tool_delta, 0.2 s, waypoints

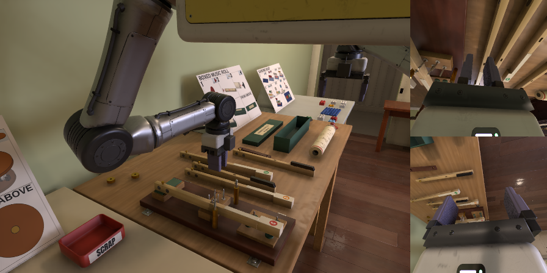R 397 184 778, 0 100 0, 84 0 -54, 94. L 31 368 700, 0 100 0, 53 0 85, 24. Camera 455, -1 37 93, 100 1 0

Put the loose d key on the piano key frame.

R500500500500500500500 L501518524500500500500
